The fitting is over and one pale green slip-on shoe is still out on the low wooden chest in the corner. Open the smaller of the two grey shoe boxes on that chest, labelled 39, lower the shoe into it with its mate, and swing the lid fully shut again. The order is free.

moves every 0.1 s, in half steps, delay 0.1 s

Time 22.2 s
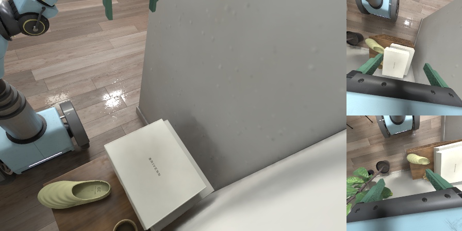C557 R403593290501600500583500555110e338574293 L490582373500600500584500555110e450563425

hold
L499516510501504499500
L495540526504510496500
L496562540504516493500
L497580544502520489500
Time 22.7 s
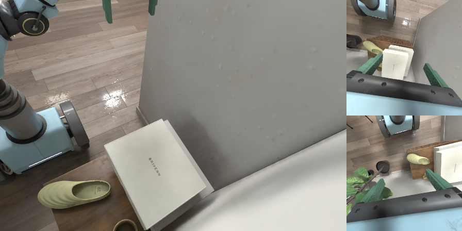C557 R403593290501600500583499555110e338574293 L489587376501600502586498552110e450565430

L500594538500524486500e505550582
L504600528497526483500e494544577
L510596512492524479500e504554566
L518588495487520476500e517568555
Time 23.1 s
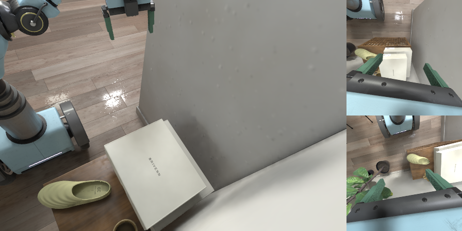C557 R403593290501600500583500555110e338575293 L489607384513599500593488536110e451576448

L525578479482518478500
L527564465479516478500
L528554455477514475500
L531546449475512477500
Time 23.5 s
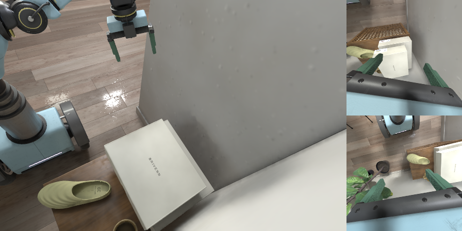C557 R403593291501600500583499555110e338575293 L495625379531593482593473524110e456591457

L532544445474512478500
L531544444472510477497
L526544437474510475500
L520546429478510474500
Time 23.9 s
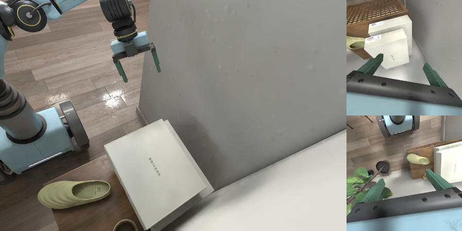C557 R403593291501600500583499555110e338574293 L502635366545581461589461523107e460603460

L512550418482508472500
L501552411486504471500
L492546415492500473500
L485538425496498477500e548654408
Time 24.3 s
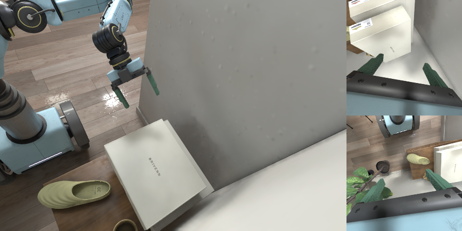C557 R403593290501600500583499555110e338574293 L503646348557564449581446523107e470617452

L482532428498496479500e528622400
L473530423502494477500e516608381
L465536418508490477503e506598365
L459532415511488477500
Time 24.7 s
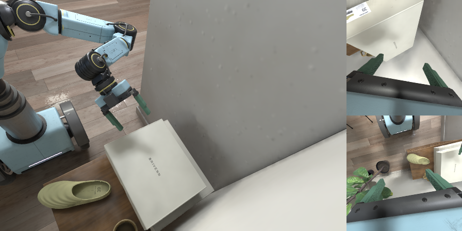C557 R403593291501600500583500555110e338574293 L499653333567555451572436526107e477647429

L456528415512488478500
L455530417512488478495
L455530417512488478500
L455530417512488478500
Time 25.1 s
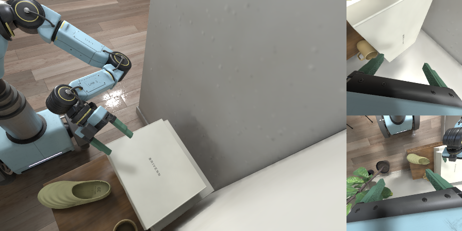C557 R403593290501600500583500555110e338574293 L488661312581546464556421525105e474661399

L455532417512488478500
L466542425513488477500
L481552436513488477500
L500560453512488478503e463510452
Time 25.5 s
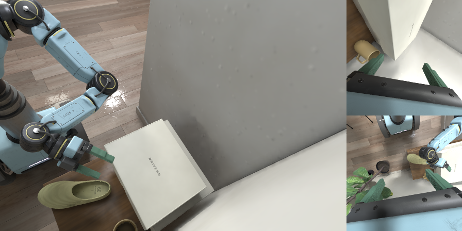C557 R403593290501600500583500555110e338574293 L480668296590535475541411522105e464665375

L516564471511490483500e474510473
L521552487505494489496e486510489
L516534498503498494500
L508516500
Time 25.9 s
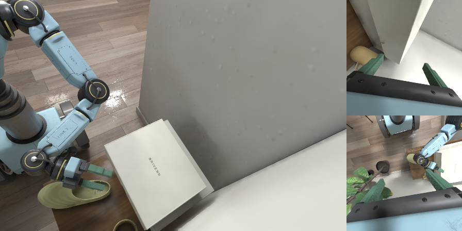C557 R403593290501600500583500555110e338574293 L482681289596523484526405518104e457667367

L504506501
hold
hold
hold
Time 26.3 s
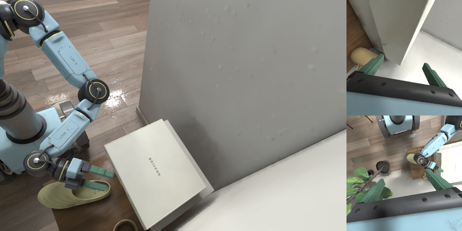C557 R403593290501600500583500555110e338574293 L482682289596523484526405517104e457668368

hold
L518514498
L538528497
L547536497
L544536497
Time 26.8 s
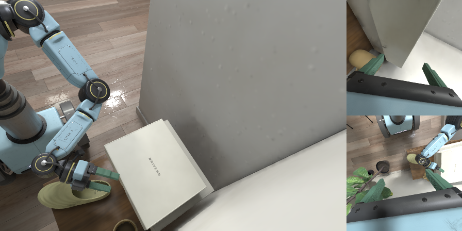C557 R403593290501600500583500555110e338575293 L488686289596523484526405517104e457669369

L541530500
L537522504
L527512506
L517504508
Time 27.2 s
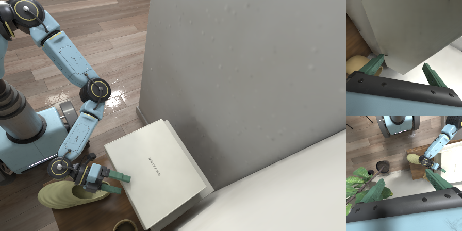C557 R403593290501600500583500555110e338575293 L497692289596523484526405517104e458669370

hold
L501496501
L500488500
L499476499
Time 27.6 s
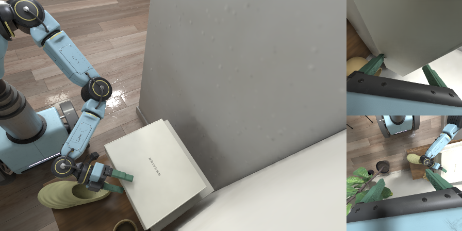C557 R403593290501600500583499555110e338575293 L498692290596524484526405517104e458669371

L494466497
L493458496
L496444496
L497432497
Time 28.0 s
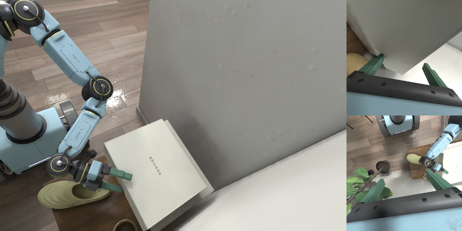C557 R403593290501600500583500555110e338575293 L497684289596524484526405517105e460667371

L500422500501498499500e515464490
L504414501501496499500e517458488
L510408507500496500500
L516406509500496503500
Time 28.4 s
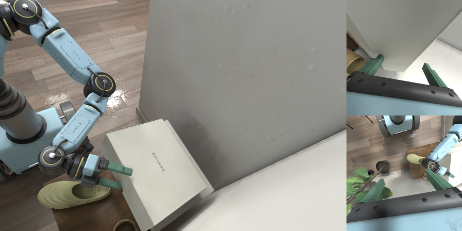C557 R403593290501600500583499555110e338574293 L497666289596524486526405517104e463660369

L525404515499494504500
L530406520497494506492
L538412524496496507500
L543418527495496509482
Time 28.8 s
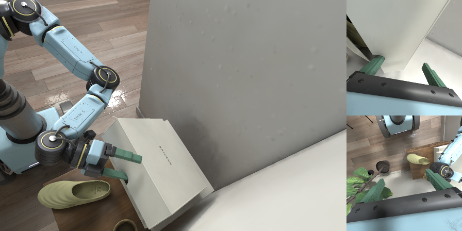C557 R403593290501600500583499555110e338574293 L502648292596527489529406519102e467651369

L548426531495496511500e522454515
L552434535495496511487
L561440541492496514500
L565448545489496520487
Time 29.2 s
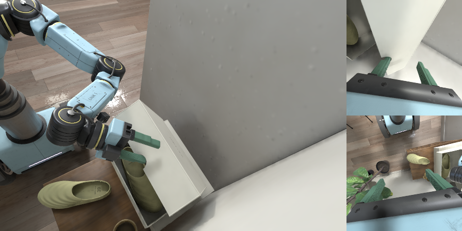C557 R403593290501600500583499555110e338574293 L514629300593536491537410524071e471642372

L569456546487498523500
L571462547485498522488
L574470550485498519500
L574478550486500520494
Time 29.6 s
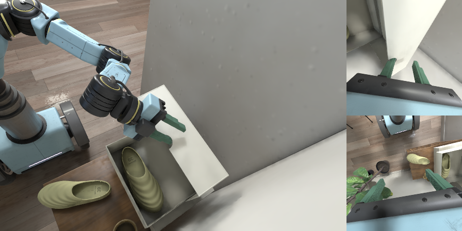C557 R403593290501600500583499555110e338574293 L528621309587549489550419532046e475635377

L577484553485500522500
L575490551485500522500
L575498551486500520500
L571502547488500519500
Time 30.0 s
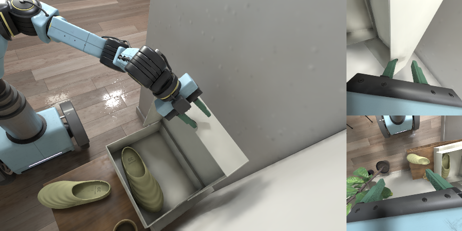C557 R403593291501600500583499555110e338574293 L546616321576562482563435542040e478630383

L561506541489500514500
L541504530492500512500
L496476519496500507500
L456450508
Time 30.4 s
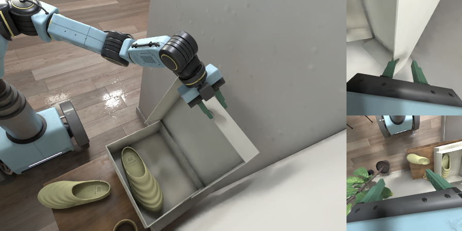C557 R403593290501600500583500555110e338574293 L557617329569569477570446546040e479624385

L459460503
hold
hold
hold
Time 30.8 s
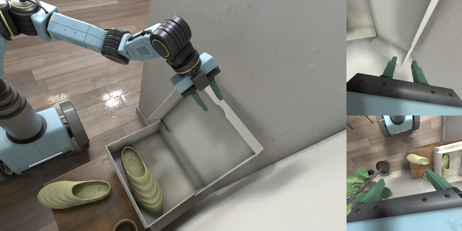C557 R403593290501600500583500555110e338574293 L551610330569569477570446546040e479623386

hold
hold
L478498485500498500500
L451500470500496500500e498506493
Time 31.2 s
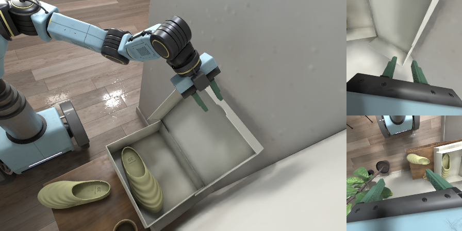C557 R403593291501600500583500555110e338574293 L551610330569569477570446547040e479622386

L431518463499488501500e497522486
L424542464497482506500e492536479
L427564467496476507500
L431576474496472507500
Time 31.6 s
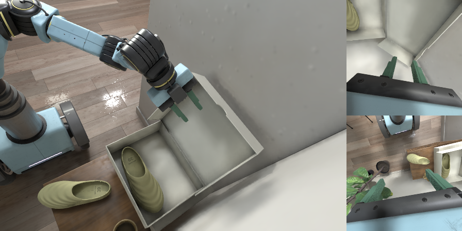C557 R403593290501600500583500555110e338574293 L535616322570570483566448554040e478627383

L433584478496472507500
L437586479496472507500e488548489
L437586479495472509500e499518504
L437586479493472510500e509486517
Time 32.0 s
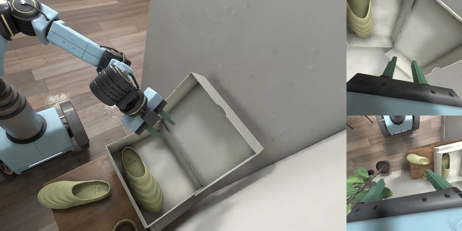C557 R403593290501600500583499555110e338574293 L522632318569572494556452568040e475638379

L436584481493470510500e507474510
L434584479493470510500e500482494
L431582474492472512500e494488480
L430580473491472513500e489494471
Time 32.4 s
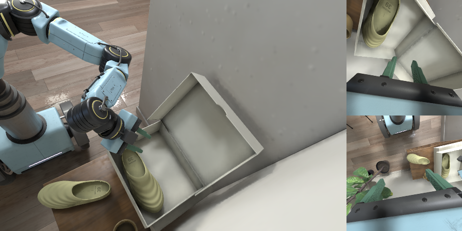C557 R403593291501600500583500555110e338574293 L508650313565576505542459581040e476635380

L428578474489470514500e485506467
L427574473491472513500e480514462
L426574471492474512500e476522458
L423574471493474510500e473520458
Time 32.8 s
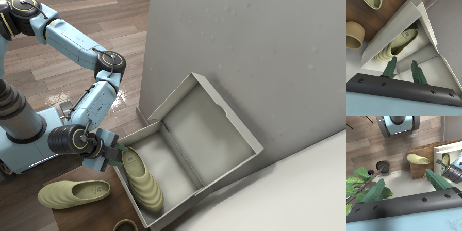C557 R403593290501600500583500555110e338574293 L490670306554583513525469592040e473636373

L421574473493476510500e475510460
L423572474493476510500e475500460
L423572474495476509500e470500458
L423570474495476509500e467496456
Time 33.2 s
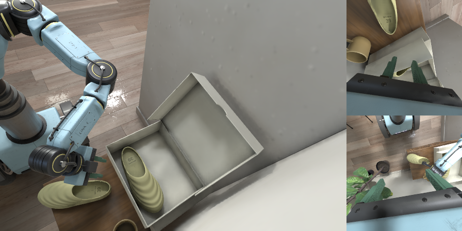C557 R403593290501600500583500555110e338575293 L472686300545587519509475596040e467639364

L426574474495478509500e463510457
L431576477493480507500e462532464
L446578485495482506500e467542477
L463574493497486506500
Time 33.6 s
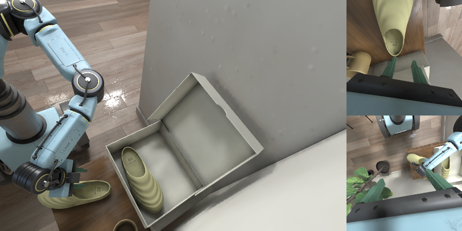C557 R403593290501600500583500555110e338574293 L456703295537590522494478597040e459642355

L483558498497492503500
L497536503
L501516501499500501500
hold
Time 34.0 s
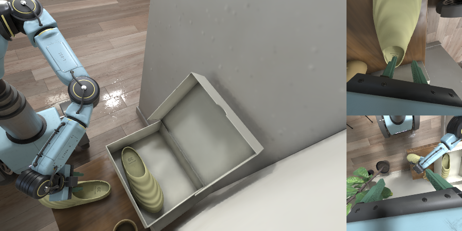C557 R403593290501600500583500555110e338575293 L453714295534591523489480597040e455649353

hold
hold
L507524507500502500500
L512550511
L515558514500502500500
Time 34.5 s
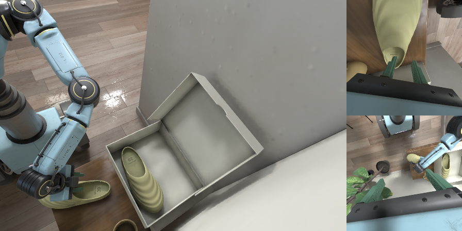C557 R403593291501600500583500555110e338574293 L453714295533592523489480597040e455650354

L514548511500502500460
L514538508
L510528507
L504516504
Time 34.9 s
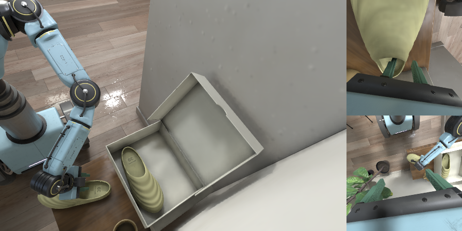C557 R403593290501600500583500555110e338575293 L457727298534591523491479597040e454656356

hold
L500500500
hold
hold
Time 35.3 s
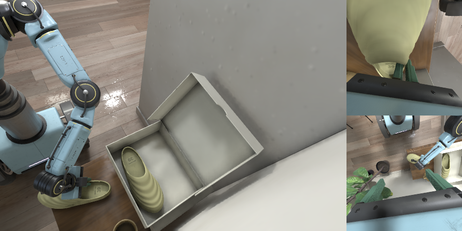C557 R403593290501600500583499555110e338575293 L457729298534591523491479597007e454657356

hold
L501474499500502500500e510480501
L504444496500504500500
L512420490500508500500
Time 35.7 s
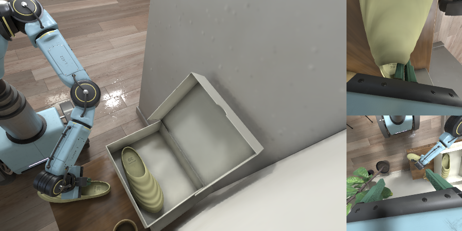C557 R403593290501600500583500555110e338574293 L457729298534591523491479597005e455655356

L519408488503514500500
L528402482503520500500
L533404476501526499500
L540406472503530497500e513442498
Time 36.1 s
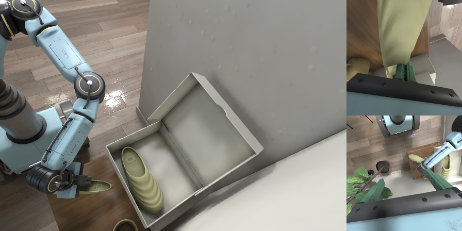C557 R403593290501600500583500555110e338574293 L461710296536591520499478598004e459645356

L544408470504532498500e508440494
L547412470504532498500e506448497
L553414473503532497500e506452500
L559414475504534496500e507448504
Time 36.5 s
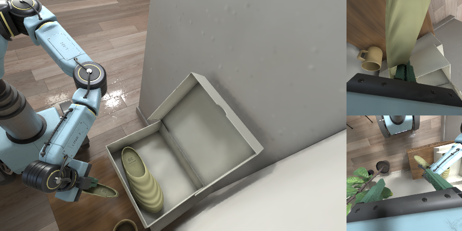C557 R403593290501600500583500555110e338574293 L471688289542590513525475594003e461633356

L563420482507532496500
L575438496508530497500
L587456510508526497500
L594472525507524496500
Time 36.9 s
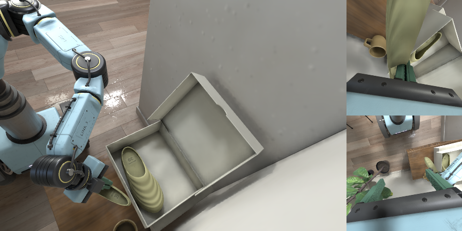C557 R403593290501600500583499555110e338575293 L486671285547588506546470583003e463624357

L594480531507524496500
L594482534506524497500
L594482534504524498500e524486542
L593484535504524498500
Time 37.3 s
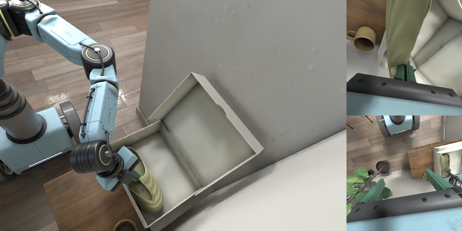C557 R403593290501600500583499555110e338575293 L507666292550587502560464572003e468622365

L593486535504524498500
L595488537503526500500
L593490535501526499500
L585498533503522497500
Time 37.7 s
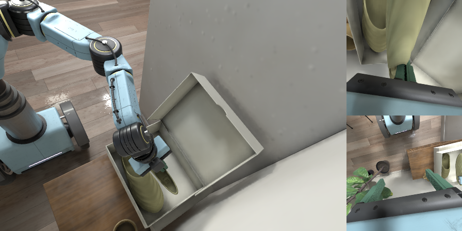C557 R403593290501600500583499555110e338575294 L528663299550586495572461558003e473620372

L570506527503518497500
L544512517501514499500
L522514509
L506510503
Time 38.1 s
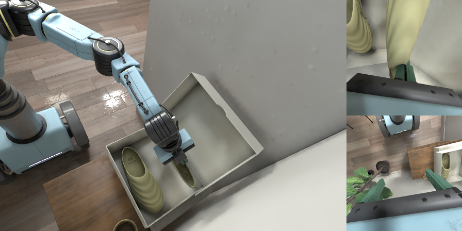C557 R403593290501600500583500555110e338575294 L544664305550586489579460546003e473622373

hold
L499498499501500501500
hold
hold
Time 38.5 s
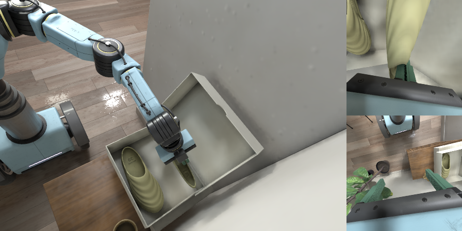C557 R403593290501600500583500555110e338575294 L545666306550586489579459546003e473623372

hold
hold
L501522501
L504546504
L504564504
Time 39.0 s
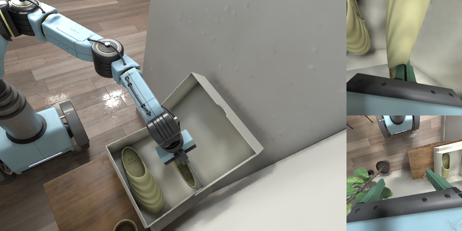C557 R403593290501600500583499555110e338575294 L545667306550586489579460545003e473624372

L501570501
L500572500e494530497
L500570500e493528493
L500558500e491526492
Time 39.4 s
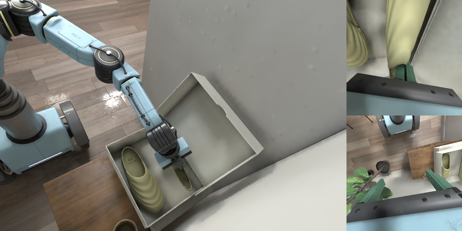C557 R403593290501600500583500555110e338574293 L546683306550586489579460545003e473631372

L499546501e493522493
L499530501
L500520500500502500515
L500512500
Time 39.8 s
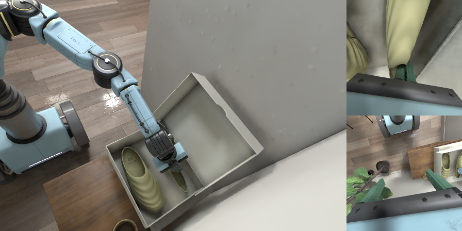C557 R403593291501600500583500555110e338575294 L546693306550586489579460546003e471636370

hold
hold
L497496500
L487474502
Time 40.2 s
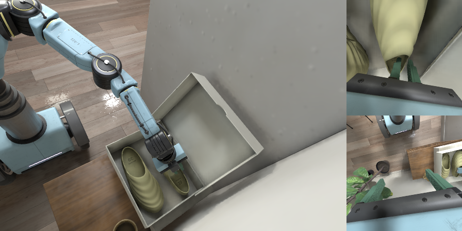C557 R403593290501600500583500555110e338575293 L546695306550586488580460545018e471637370

L479450508
L474430514500500500504
L474420519499500499500
L483412533497500497500
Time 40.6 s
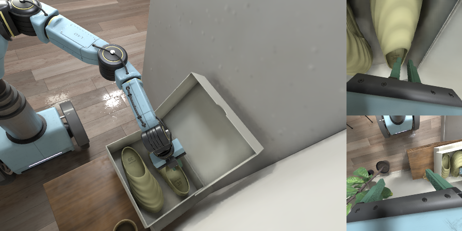C557 R403593291501600500583499555110e338575293 L542685308550586488580459545021e476631378

L492410547498500496505e519454570
L496410554497502494500
L498410555496502496503
L500410555496502496500
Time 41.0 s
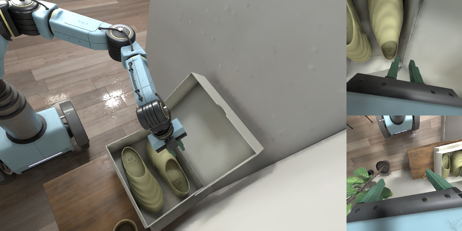C557 R403593290501600500583499555110e338575293 L539665317554583486578457545027e481622394

L500410555497502494504
L500408555496500493500
L500408555496500493504
L499410554497502494500
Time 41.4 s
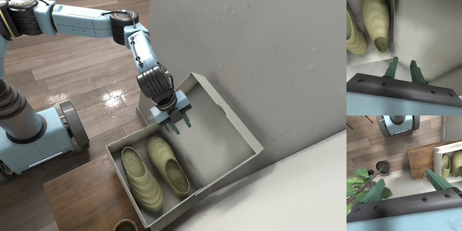C557 R403593290501600500583499555110e338575293 L539644329557580482577455546034e482617407

L502412554497502494503e494474541
L511412549494502492500
L523416540493502490500
L535438524495502490500
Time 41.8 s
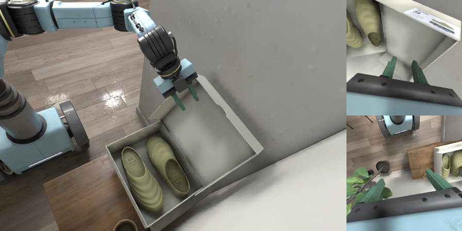C557 R403593291501600500583499555110e338575293 L540624341561576478575453547041e481612417

L539460512497502492500
L526478502497502494500
L511492500497500497504
L506498500
